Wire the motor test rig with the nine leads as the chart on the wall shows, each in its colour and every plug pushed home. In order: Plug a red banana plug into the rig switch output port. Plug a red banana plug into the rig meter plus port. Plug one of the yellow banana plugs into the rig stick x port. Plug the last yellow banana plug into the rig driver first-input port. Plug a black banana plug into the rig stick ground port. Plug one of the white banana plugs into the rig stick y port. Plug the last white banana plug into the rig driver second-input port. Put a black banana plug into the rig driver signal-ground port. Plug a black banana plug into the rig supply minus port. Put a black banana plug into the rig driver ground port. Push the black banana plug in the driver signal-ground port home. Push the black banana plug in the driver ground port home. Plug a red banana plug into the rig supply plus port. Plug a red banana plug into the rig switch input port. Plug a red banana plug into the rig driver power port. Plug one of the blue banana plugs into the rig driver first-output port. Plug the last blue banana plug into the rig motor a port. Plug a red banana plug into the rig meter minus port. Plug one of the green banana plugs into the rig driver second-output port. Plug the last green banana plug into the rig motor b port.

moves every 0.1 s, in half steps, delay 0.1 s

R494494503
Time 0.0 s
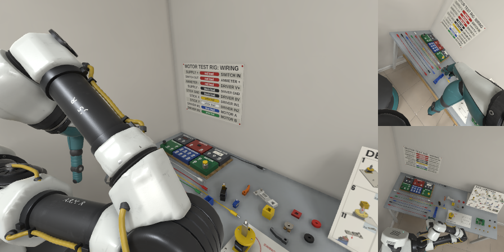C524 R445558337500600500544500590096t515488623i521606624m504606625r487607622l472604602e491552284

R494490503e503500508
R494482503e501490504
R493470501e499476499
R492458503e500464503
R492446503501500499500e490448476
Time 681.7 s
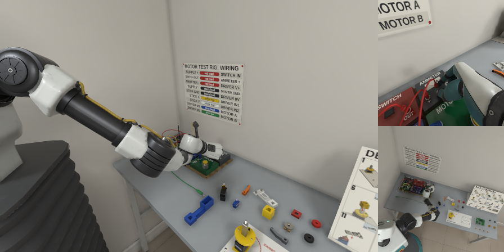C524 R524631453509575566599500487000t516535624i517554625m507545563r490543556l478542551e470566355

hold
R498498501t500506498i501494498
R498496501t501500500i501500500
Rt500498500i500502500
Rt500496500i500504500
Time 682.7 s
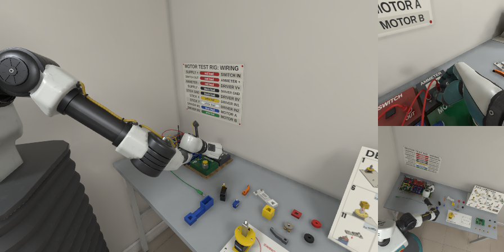C524 R524631454508575565599501487015t515525624i516567625m507543567r490542560l478540555e470566355

Rr500498504
R497496500m500501504r500499504l500499502
hold
Rr500500502l500500501
Rm500500501
hold
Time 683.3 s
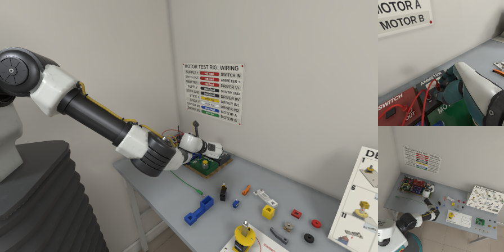C524 R524631454508575565599500487013t515527624i515567626m507543574r490540566l479539559e470566355

Rt500505500i500494500
hold
Rt500505500i500494500
Rt500504500i501494500
Rt500504500i501494500
Rt500505500i501493500
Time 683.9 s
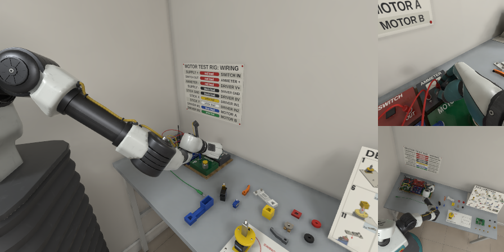C524 R524631454508575565599500487003t515533625i516559626m507543574r490540566l479539559e470566355

Rt500501499i500497499
R498498501t501512496i502487495m500500499r500500498l500500499
Rt502524490i504476488m500500497r500500497l501500497
R497498500t504531486i506471484
R496498498m500500497r500500497l501501497
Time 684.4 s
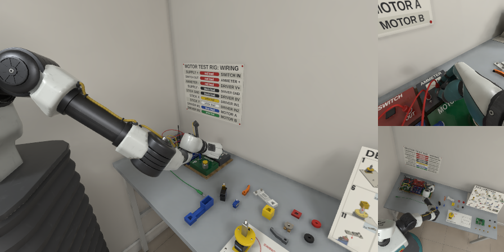C524 R524631454508575565599500487000t515534624i517555625m507543572r490540564l479539558e470566356

R497502500i505472485m500500497r500500497
R497506500m500500497l500500498
R497512500m500500497r500500497l500500498
R498516497
R498520497m500500497r500500497l500501498
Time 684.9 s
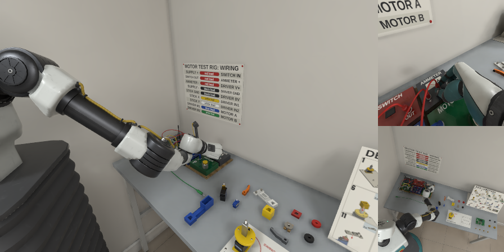C524 R524631454509575566599500487000t515535624i516555625m507543568r491540560l479540554e469566356

R499522498
R497522500m500500497r499501498l500501498
R497522500
hold
Ri506471485m500501498r500502499l500501499
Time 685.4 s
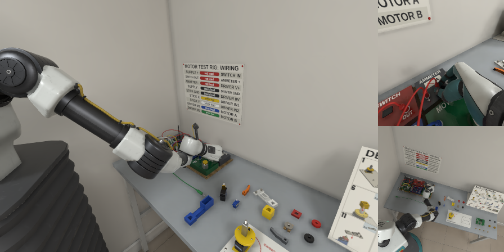C524 R524633453509575566599500487000t518536624i516554625m507544564r490541557l478541552e467568357

hold
hold
R498504501t500515495i503485494m500500501
R498494501t500499500i500499500m500499501r500499500
R498494501t500498500i500502500
R497490500499500498500t500496500i499504500
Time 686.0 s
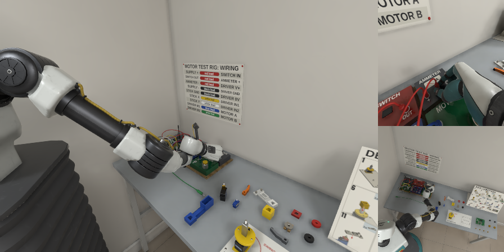C524 R524633453508575565599500487001t518533624i517556626m507544564r490542556l478542551e468567356

R495474486497498492500t500491500i499512499m500500502r500499502l500499501
R491454472493496488500t498488500i498515499m500500504r500499504l501497503
R488448464484492482500t498493500i499510500l500499504
R487452465475490479500t498498500m500500507r500500506l500499503
R484460467468488476500l500501504
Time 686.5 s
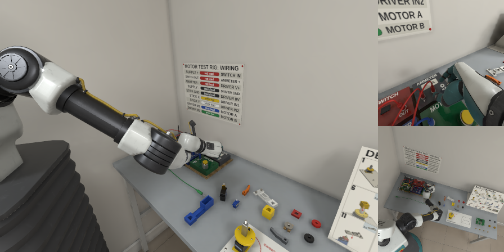C524 R523626448513579560599491491020t516523624i515570625m507544567r490540560l478540554e474560350

R482466469465488476500t499501500i500499500m500500502r500500504l501499504
R480474465465488479500m499500502l501499504
R478480464465488479500m499500502r500500502
R476484463464488482500
R474488462464488482500m500500502
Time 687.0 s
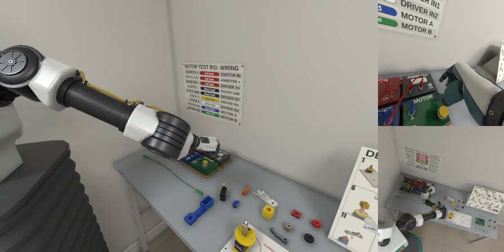C524 R519620438524590537596472506018t515523624i515570625m506543573r490540566l479539559e481548347

R474490462464488484500
R474494462462488486500
R474494462462486486500
R473496460462486486500
R474496457462486488500
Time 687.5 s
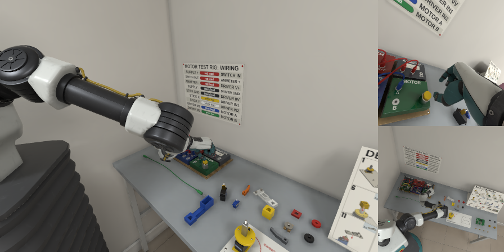C524 R513619428533594512590465527018t515524624i515570625m506543574r490540566l479539560e484543346

R474498457461486491500
R474498457461484491500
R472502459462484493500
R472504459461484494500
R474508457460484497500
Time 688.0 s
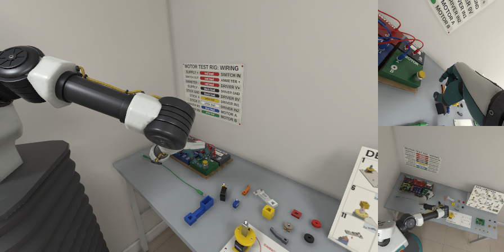C524 R507619416540591487582470549018t515524624i515570625m506543574r490540566l479539560e485540344

R475512456462482498500
R475516456464482502500
R472524456464482504500
R474534457467484509500
R480544465477488512500
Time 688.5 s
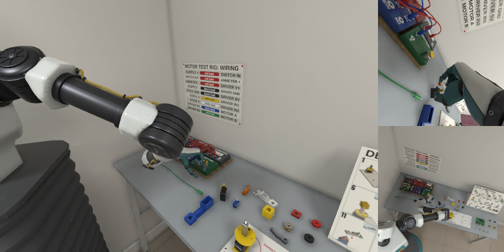C524 R502624404543583466573489567018t515524624i515570625m506543574r490540566l479539560e483542339

R488546477488494514500
R492532489497498510500
hold
hold
hold
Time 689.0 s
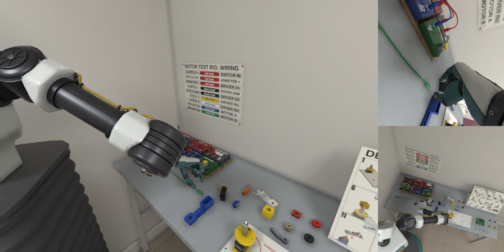C524 R499631400539584461571500571018t515524624i515570625m506543574r490540566l479539560e479548333

hold
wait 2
R501514502490500490500t500504500i500495500
R501532502480502480500
R496546501474506475500t500504500i500495500
R494542502473504473500t500503500i500495500
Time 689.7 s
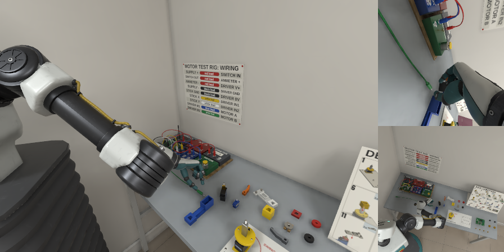C524 R500636399546575453572500569012t515527624i515565625m506543574r490540566l479539560e465566332

R494536502477502479500t500503500i500495500
R496530501t500503500i501495500
R498520501t500503500i501495500
R498514501t500504500i501495500
Ri500495500
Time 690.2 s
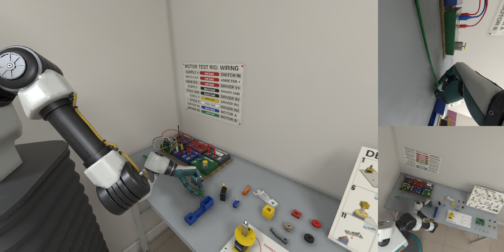C524 R500642399552565445573500569005t515531624i516559626m506543575r490540566l479539560e454576336

Rt500499500i501494500
R497504500i501493499
R499500498t500503499i501495498m500500499
Rt501509498i502490496m500500497r500500498l500500498
R496500498r500500497
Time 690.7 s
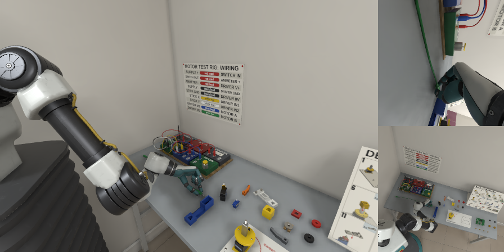C524 R500642400552565445572500569002t515532624i516556626m506543574r490540566l479539560e454576336

Rm500500497l501500497
Rm500500497r500500497
Rm500500497r500500497l501500497
R497492500500500500500t501508498i502491497m500500497
R497466500499500496500i502490497m500500497r500500497l500500498
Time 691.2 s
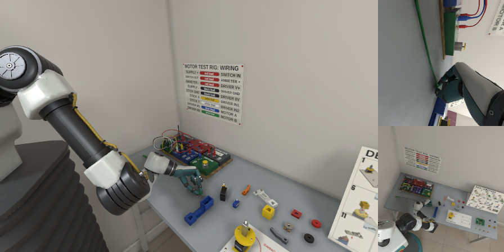C524 R500642400552566445572500569001t515534624i516555626m506544569r491540561l479539555e454576336

R496434501501500487500i501491497m500500497l500500498
R492402503502498476500t500505499i500494498m500500497l500501498
R485386503506496468500m500501499r499501499l500501499
R479380508508494464500t501507499i501493498r499502500l500501500
R471380511511494465500t501508498r499502499l500501500
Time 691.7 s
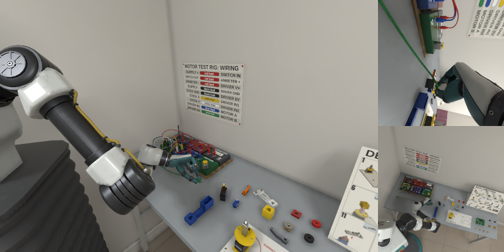C524 R499623400563558448570486570002t515533624i516555626m506544565r490541559l479540553e458572333

R466382515511496467500t501509497i501492497m500500499
R460382520513494471500i502491496m500500498r500501498l500501499
R458382521516494471500r500501498
R458384521517494473500l500501499
R458384521519494471500i501492498m500500499
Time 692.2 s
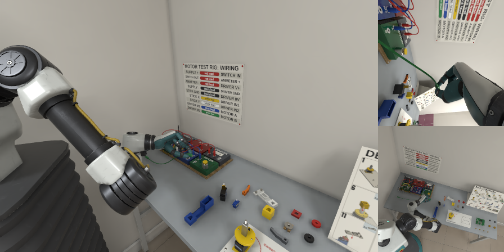C524 R490592404580544459558459570001t515533624i517554625m506545564r490543557l478542552e460570332

R457384522519494471500
R455386520520492473500
R455386520518492474500
R458386521521492475500
R461386521521494475500
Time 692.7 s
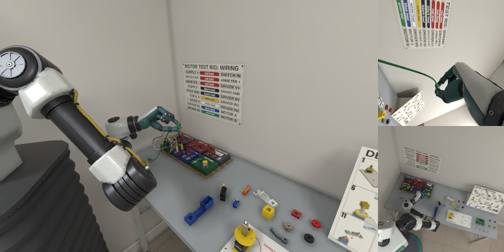C524 R482567409590533470544439565001t515534624i516555626m506545563r490543556l478542552e459572335

R464384519521494472500
R470380517521496472500
R478380511521498472500
R483398507522500476500t502508498l500500499
R490456503523498491500t502507498i501493497
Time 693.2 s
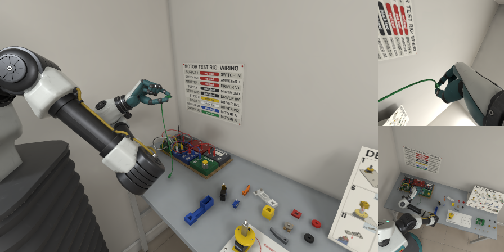C524 R475538412596517478526420553001t515534624i516555626m506545563r490543556l478542552e463572346

R494516502525494507500t502506499i501494498m500500501l501499500
R496554501525490521500t501505499i500495498r500500501l501499501
R494564505523488528500i500496499m500500503r500499502l501499502
R490564510524488532500r500499503l501499503
R485560516524488532500m500499503
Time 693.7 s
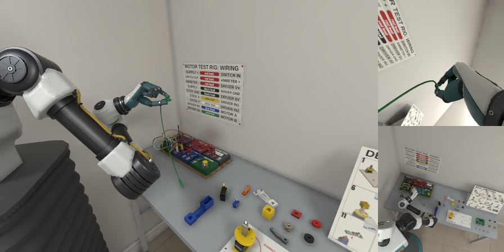C524 R475545413594531488533414538002t515533624i516555626m506544565r490542558l479541552e459575346

R481556521524488532500t501505499
R481548524521488529500
R487528517514492519500
hold
hold
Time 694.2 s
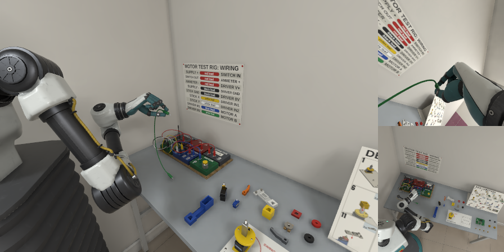C524 R471557418586552503549417527001t515533624i516555626m506543567r490542560l479540554e446582343

hold
R487516512510496510500
R478534524519492523500
R472548533525490531500
R473548535525490531500
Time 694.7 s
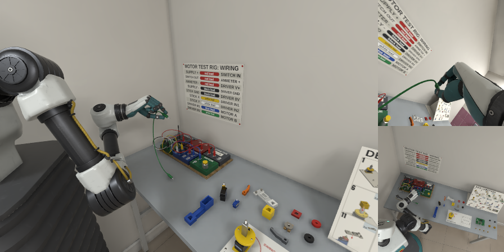C524 R469562421580559510556420523001t515533624i516555626m506543567r490542560l479540554e442584342

R477550537525490531500
R480554537526490533500
R491562539528492531500
R504568542528494531500
R525572541527496530500
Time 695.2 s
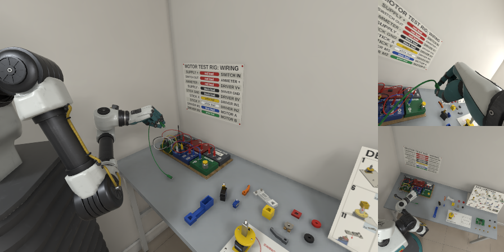C524 R465578432559574533576436509001t515533624i516555626m506543567r490542560l479540554e435587341

R541574539527500530500
R556572533527502530500t500506498i501494498
R564566530526504528500t500507498i501493498m500501499
R567564527526506528500t501508498i502492497m500501498r500500499l500501499
R566566526525506531500t501509498i501491497r500501498l500501498
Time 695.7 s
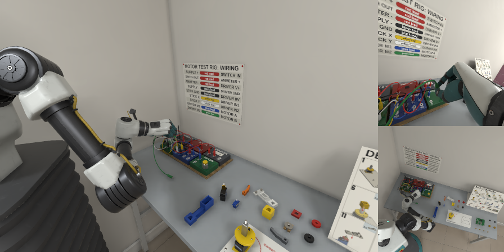C524 R478596441541577549589455496001t515534624i516555626m506544566r490542560l479540554e454577341

R559568523523506535500m500500497
R550568520522504536500t501509497i501492497r500501498l500501498
R535572517520504537500r500501498
R522574513517502537500
R510574517512502533500
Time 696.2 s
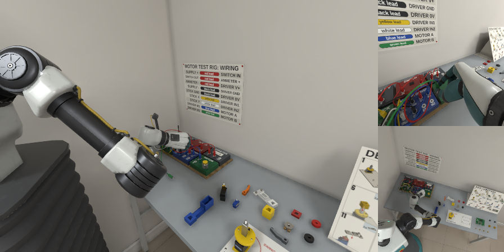C524 R489613445521576561598483487001t515534624i516555626m506544564r490543557l478542551e464569341

R505568524506500525500
R500548530503498518500
R497524530
R497506520502498503500
Rt501506499i501493498
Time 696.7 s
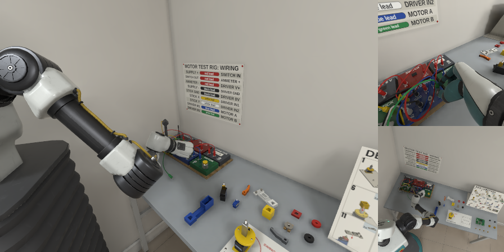C524 R489625451509576565599500487001t515534624i516555626m506544564r490543556l478542551e461573345

R498496501500500500500t501504499i501495498m500500501r500499501l501499501
Rm500500502r500499502l501499502
Rm500500503r500499503l501499503
R497498500i501495499
hold
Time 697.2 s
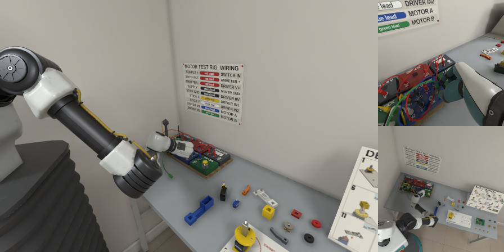C524 R489625452508575565599500487002t515533624i516555625m506544566r490542559l479541553e461573345

hold
hold
hold
hold
R500502500503500500500m500499501r500499501
R503508498505500504500
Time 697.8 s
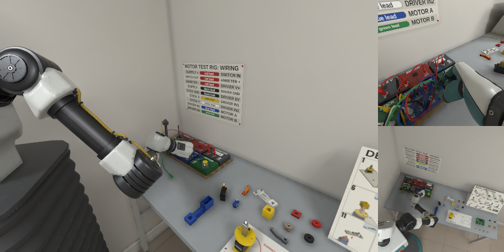C524 R489626452508575565599500487002t515533624i517555626m506544567r490542560l479541554e461573345

R502510496
R500506497503500500500
R497504500
R498504501
R497506502
